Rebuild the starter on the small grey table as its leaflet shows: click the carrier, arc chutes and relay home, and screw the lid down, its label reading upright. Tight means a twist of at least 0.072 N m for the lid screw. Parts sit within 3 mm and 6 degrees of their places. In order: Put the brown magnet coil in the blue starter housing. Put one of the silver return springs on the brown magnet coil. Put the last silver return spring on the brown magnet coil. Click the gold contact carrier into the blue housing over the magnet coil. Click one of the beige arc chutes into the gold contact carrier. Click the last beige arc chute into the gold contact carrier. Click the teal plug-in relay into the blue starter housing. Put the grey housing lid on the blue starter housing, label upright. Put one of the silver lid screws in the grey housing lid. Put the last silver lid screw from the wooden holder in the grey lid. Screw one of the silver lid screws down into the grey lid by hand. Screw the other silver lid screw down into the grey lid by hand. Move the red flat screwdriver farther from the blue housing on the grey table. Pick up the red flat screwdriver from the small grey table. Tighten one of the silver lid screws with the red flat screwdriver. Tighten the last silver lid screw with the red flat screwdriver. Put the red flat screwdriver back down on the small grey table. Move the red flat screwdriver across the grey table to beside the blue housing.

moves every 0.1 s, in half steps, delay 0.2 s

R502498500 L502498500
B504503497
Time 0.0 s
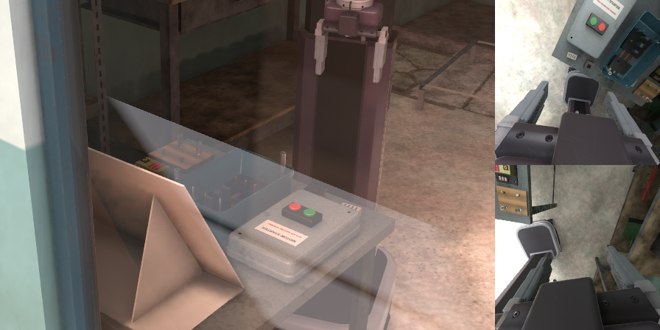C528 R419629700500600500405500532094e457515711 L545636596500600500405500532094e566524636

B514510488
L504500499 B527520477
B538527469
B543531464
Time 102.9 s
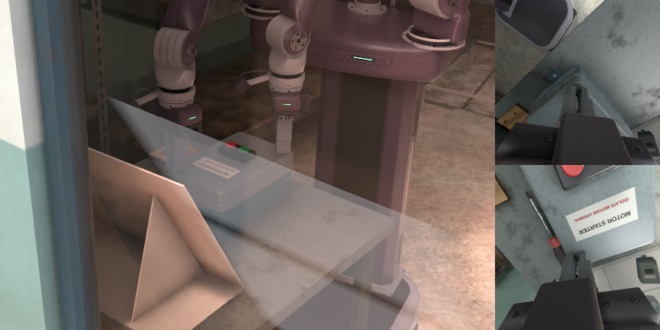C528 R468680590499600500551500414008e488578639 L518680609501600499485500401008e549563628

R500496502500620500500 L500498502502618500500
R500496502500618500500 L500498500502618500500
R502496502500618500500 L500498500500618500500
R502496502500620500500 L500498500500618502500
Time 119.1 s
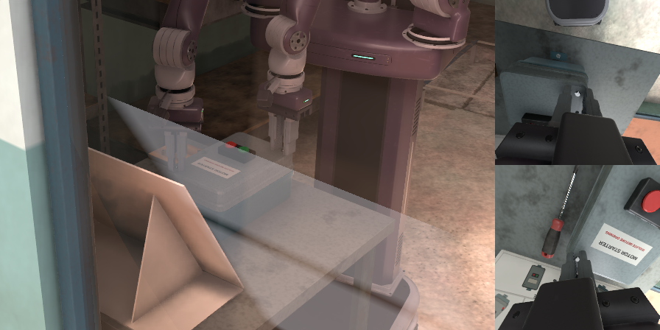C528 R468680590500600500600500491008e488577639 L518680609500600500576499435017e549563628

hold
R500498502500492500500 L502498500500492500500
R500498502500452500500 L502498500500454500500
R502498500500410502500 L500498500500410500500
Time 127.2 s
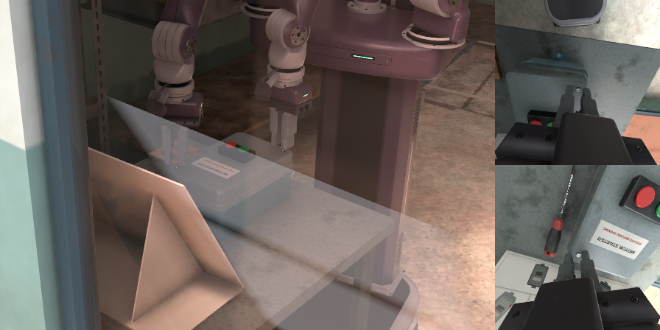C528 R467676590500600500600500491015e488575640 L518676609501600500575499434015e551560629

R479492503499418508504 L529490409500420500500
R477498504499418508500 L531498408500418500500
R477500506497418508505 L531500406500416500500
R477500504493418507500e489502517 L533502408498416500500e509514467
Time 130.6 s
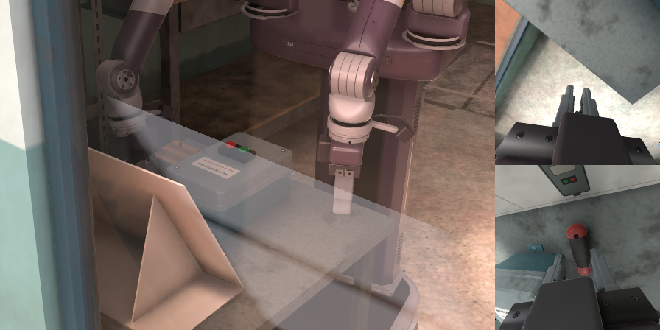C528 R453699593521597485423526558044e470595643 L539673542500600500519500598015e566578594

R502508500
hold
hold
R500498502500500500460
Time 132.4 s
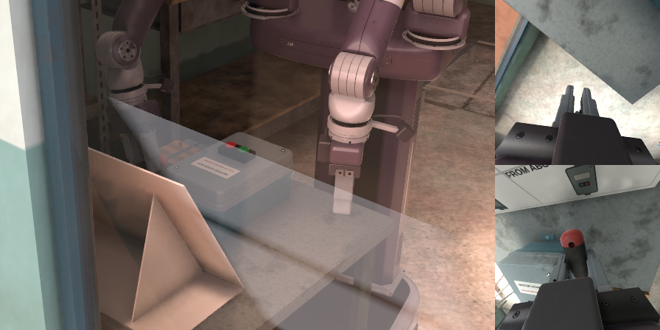C528 R454681593521597485419525553032e473584645 L539673542500600500519500598015e566578594

R577472510502424502500
R579476511502422502500
R579478511502420502500e542478480 Le500506498
R577478510502420502500e544474479 Le500508500
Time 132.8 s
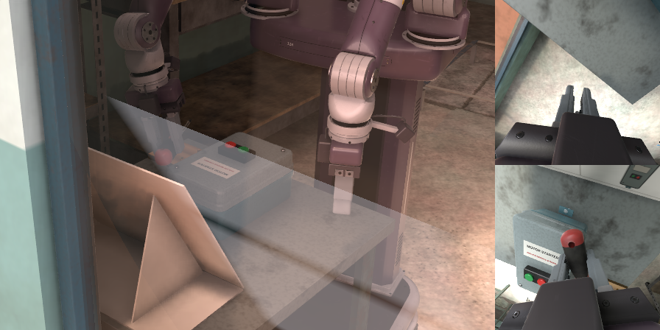C528 R466673594523597496404523512032e480576645 L539673542500600500519500598015e566578594

R577482512502422502500e545478483 Le500508500
R577482514500422502500e550482490
R577484512500422502500e552484490 Le500506498
R577488512500422500500
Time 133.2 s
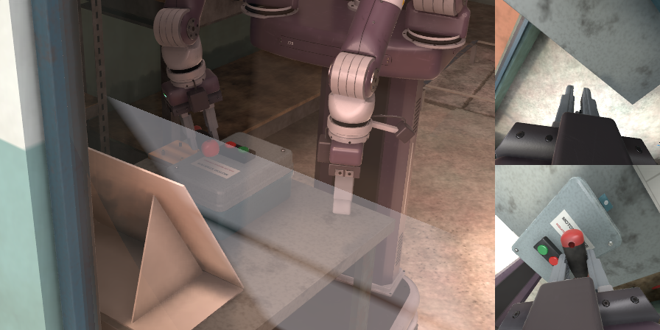C528 R482670596519598509412521458032e489571642 L539673542500600501519499598015e566579595

R575490510500422500500
R575494510498424502500
R573496510498424502500
R573498510498424500500
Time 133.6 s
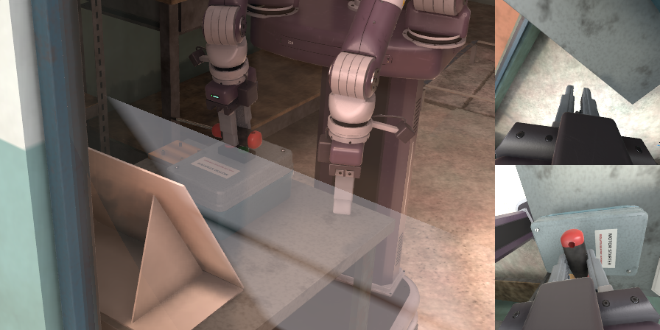C528 R498667598510598517448520417032e501567641 L539673542500600500519500598015e566579595

R572500507498424500500
R572504507498424500500
R572510507498424500500
R570518505498424500500
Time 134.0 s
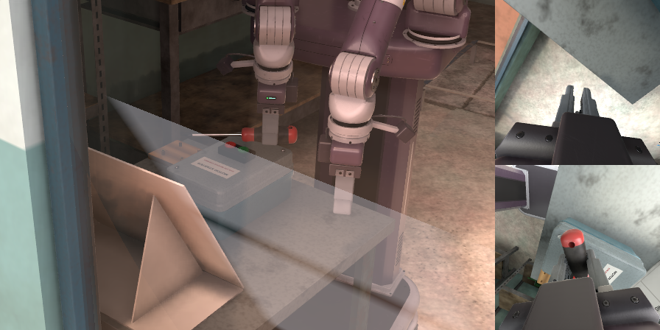C528 R513668599499598518500518402032e512566641 L539673542500600500519500598015e566579595

R568526505496424497500
R564534504496424497500
R556546503496424497500
R546556503498424498500
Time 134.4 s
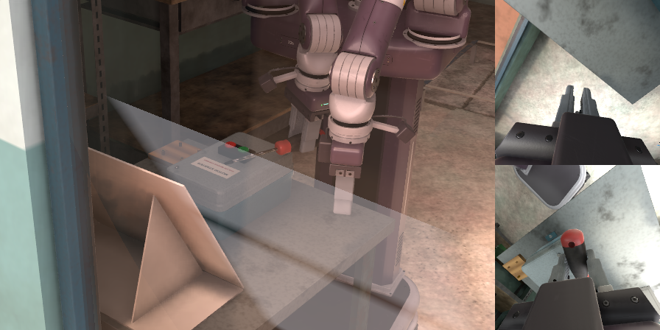C528 R528672600491599514552517416032e523567641 L540673542500600500519500598015e566579595

R530566501499426496500
R516574501499432496500
R506578501496458497500
R500572500
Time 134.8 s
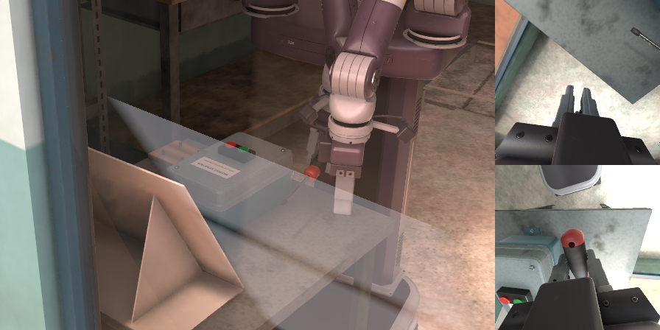C528 R537685600487599508589515456032e531574639 L540673542500600500519500598015e566579595

R498552500
R496528499
R498516502
R497518504
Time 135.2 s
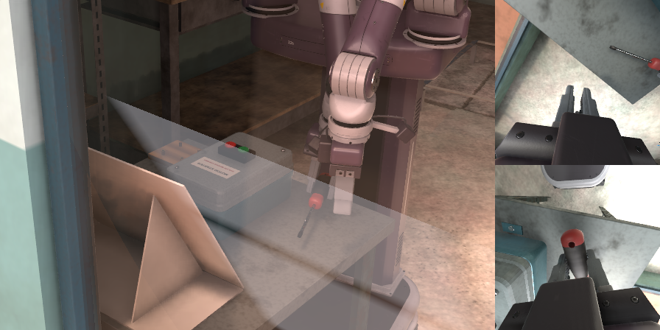C528 R537698599486599505593514468032e534584635 L540673541500600500519500598015e566579595

R497520504500500500500
R498516502
R500512502
R500508502
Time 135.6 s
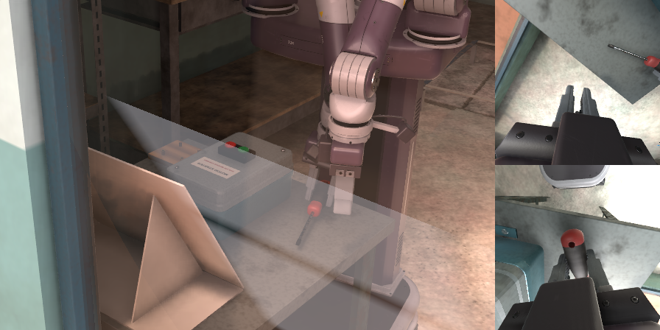C528 R537702599486599505593514467032e534587634 L540673542500600500519500598015e566579595

hold
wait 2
R500500502
R500500502500500500515
R500500502500500500512
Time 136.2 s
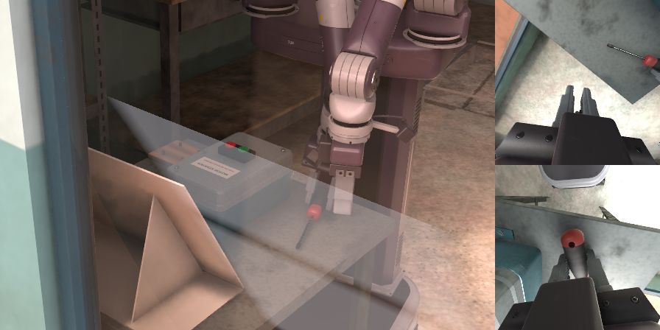C528 R537704599486599505593514467032e534589634 L540673542500600500519500598015e566579595

hold
hold
hold
hold
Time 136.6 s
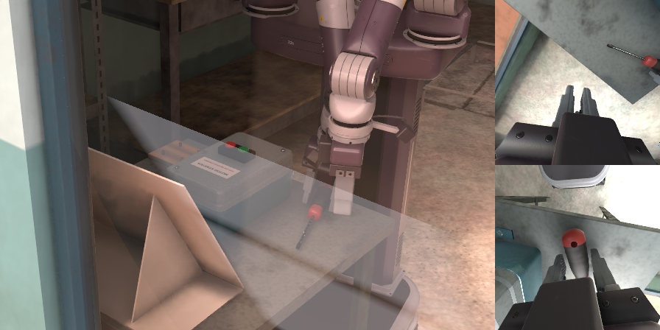C528 R537704599486599505593515467044e534589634 L540673541500600500519500598015e566579595

hold
hold
R497498504
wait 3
R500496502 L500494502
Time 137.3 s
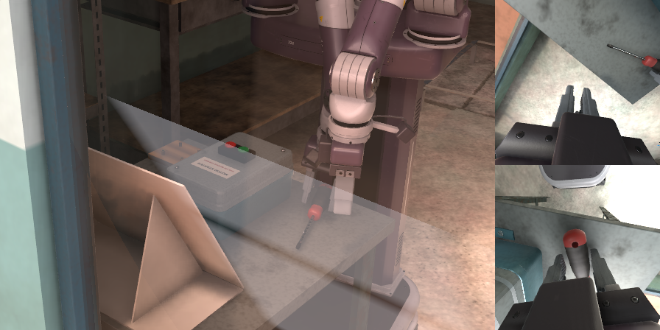C528 R537704600486599505593514467044e534589634 L540673542500600500519500598015e566579595

R500486502e498488500 L500484502e500490500
R500472502e498474498 L499472504e500476498
R500458502e498462500 L499458504e498462498
R500448502e498454502 L499448504e500456500
R500448502e498452502 L500446502e500456500
